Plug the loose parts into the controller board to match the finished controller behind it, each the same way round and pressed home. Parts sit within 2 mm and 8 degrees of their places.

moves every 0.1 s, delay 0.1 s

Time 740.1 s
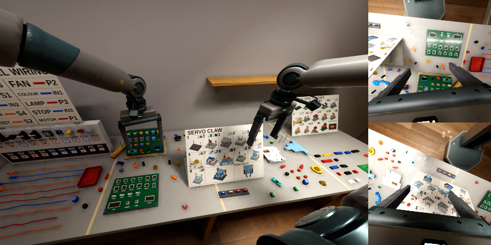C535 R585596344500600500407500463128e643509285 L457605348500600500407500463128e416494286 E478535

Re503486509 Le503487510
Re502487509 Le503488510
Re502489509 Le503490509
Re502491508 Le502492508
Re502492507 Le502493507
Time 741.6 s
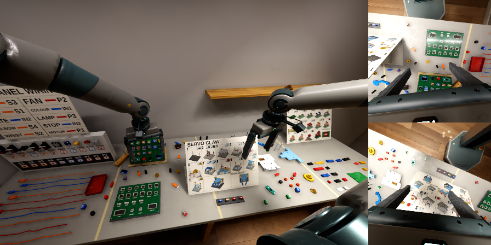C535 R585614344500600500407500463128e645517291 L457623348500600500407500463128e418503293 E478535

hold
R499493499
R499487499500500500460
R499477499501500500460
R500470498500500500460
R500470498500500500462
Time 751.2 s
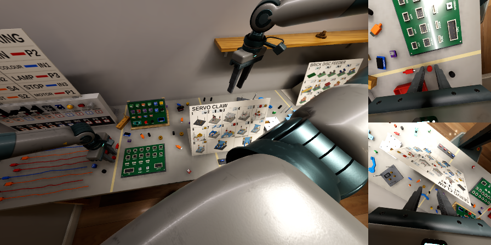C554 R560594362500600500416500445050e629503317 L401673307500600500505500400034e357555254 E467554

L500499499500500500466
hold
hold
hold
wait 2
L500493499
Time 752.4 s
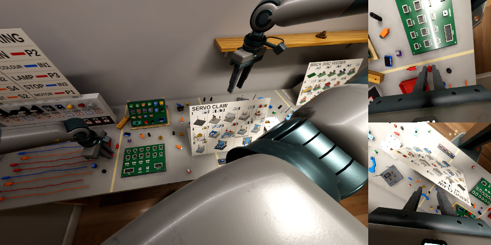C554 R560594362500600500416500445050e630503317 L403659307500600500503500400017e356546252 E467554

L546471480499507500500
L560483474500509500500
L570493470500510500500e521499532
L572499469500510499500e527504538
L565507472499509499500
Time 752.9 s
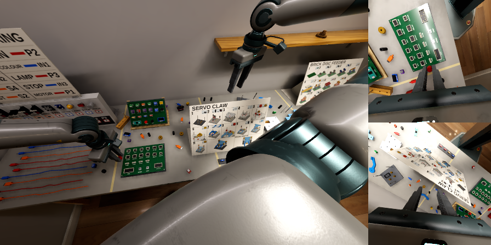C554 R560594362500600500416500445050e629503317 L427652297499600500491500400017e363542262 E467554

L553514476499508499500
L535519484500506499500
L519519490500505499500
L507514495
hold
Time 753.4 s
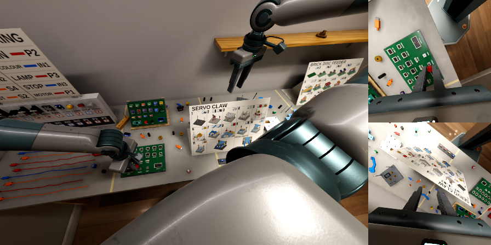C554 R560594362500600500416500445050e629503317 L442659290500600500481500402017e370550271 E467554

hold
hold
hold
hold
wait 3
L499505500
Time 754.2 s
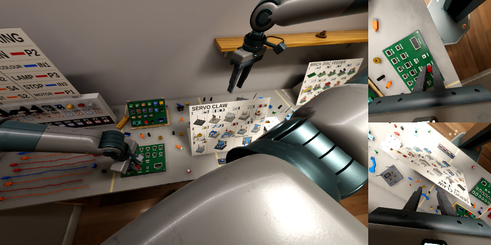C554 R560594362500600500416500445050e629503317 L442659290500600500481500402017e370550271 E467554

L499511501
L499516501
L499516501
L499513500
L500510499
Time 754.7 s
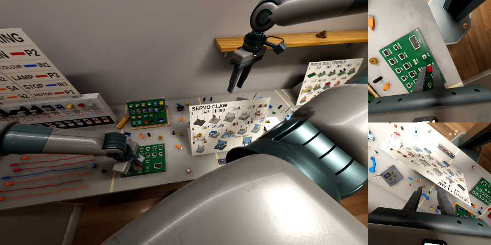C554 R560594362500600500416500445050e629503317 L442665291500600499481499402017e371555271 E467554

L500508499
L500509499
L500511499
L500513499e503509502
L501514498e504508503
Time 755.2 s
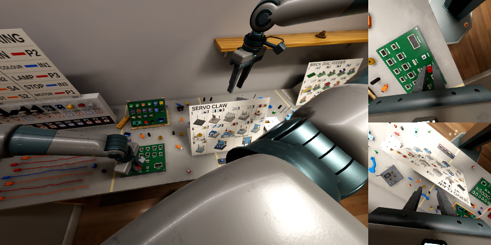C554 R560594362500600500416500445050e629503317 L441668292500600500481500402018e371557272 E467554

L502514498e504509503
Le503512501
hold
hold
hold
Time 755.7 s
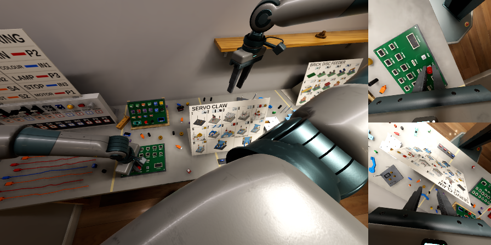C554 R560594362500600500416500445050e629503317 L441669292499600500481500402017e372559272 E467554

hold
L502510498
L502512498
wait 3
L502505498
L502500498
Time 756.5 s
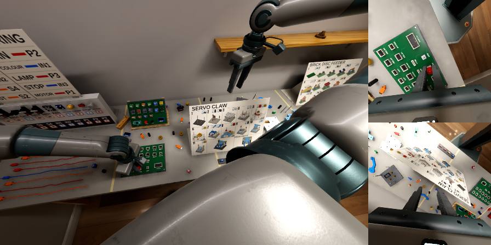C554 R560594362500600500416500445050e629503318 L441670292500600500481500402017e371559272 E467554

L502499498
hold
hold
L501499498501500500510
L500498499500500500506
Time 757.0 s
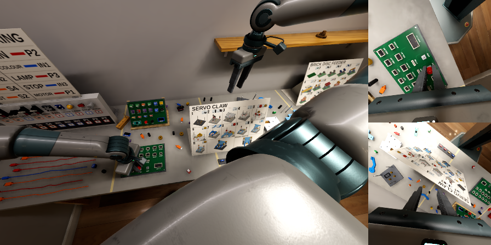C554 R560594362500600500416500445050e629503317 L442670291500600500482500402024e372559272 E467554

L499493499
L498488500
L499484499e497486499
L499484498e497485499
L500488498e499490500
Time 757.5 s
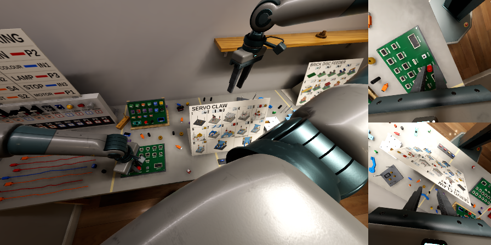C554 R560594362500600500416500445050e629503317 L441665291500600500481500402023e371555271 E467554

L500493499500500500477e499494500
L502498498e502499502
L502499498
L502501497
L501502498
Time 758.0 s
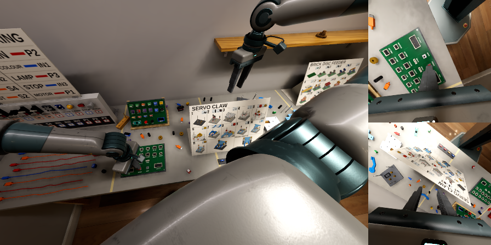C554 R560594362500600500416500445050e629503317 L442663291500600499482499402000e371553272 E467554

L501503498
L500505498
L500508498
L500511498
L499514498
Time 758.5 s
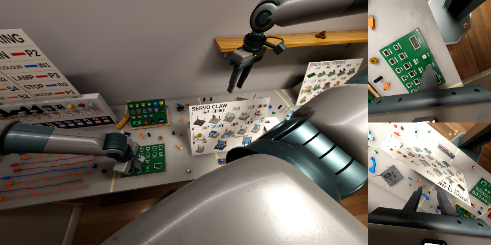C554 R560594362500600500416500445050e629503317 L442664291500600500481500402000e371554272 E467554

L499516498
L499517498500500499500
L499516498
L499509498
L498503497
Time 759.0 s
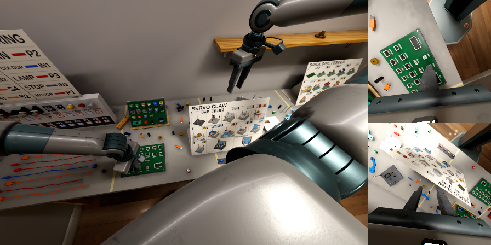C554 R560594362500600500416500445050e628503318 L442664292500600501481501402000e370555272 E467554

L497501497
hold
hold
hold
hold
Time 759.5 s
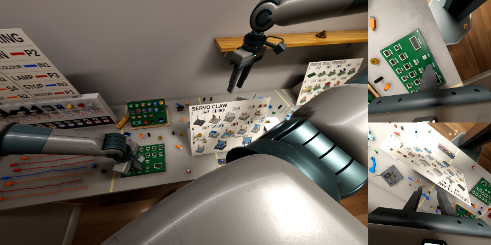C554 R560594362500600500416500445050e629503317 L442664291501600500481500402000e370554271 E467554

hold
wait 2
L499502499
L500503499
hold
L501503499
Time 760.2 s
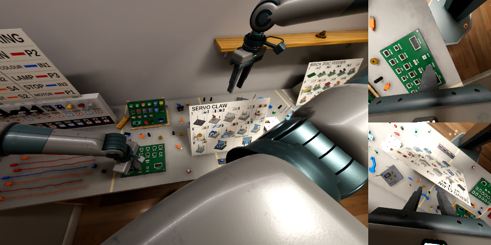C554 R560594362500600500416500445050e629503317 L442664291501600500481500402000e371555272 E467554

L501502499
L501502499
L501502499
L502501499
hold
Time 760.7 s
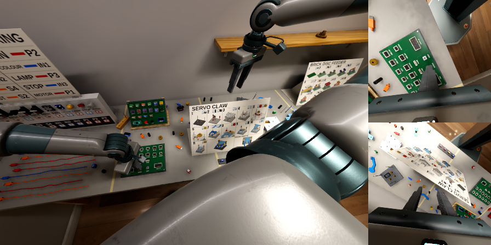C554 R560594362500600500416500445050e629503317 L443665291500600500481500402000e372555272 E467554

L501501499
L500502499
L500503499
hold
hold
L500505498
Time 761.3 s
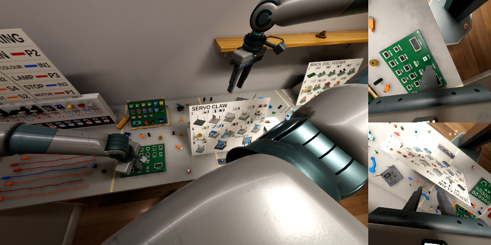C554 R560594362500600500416500445050e629503317 L444665291500600500481500402000e372556273 E467554

L500508498
L500510498
L500512498
L500512498
hold
hold
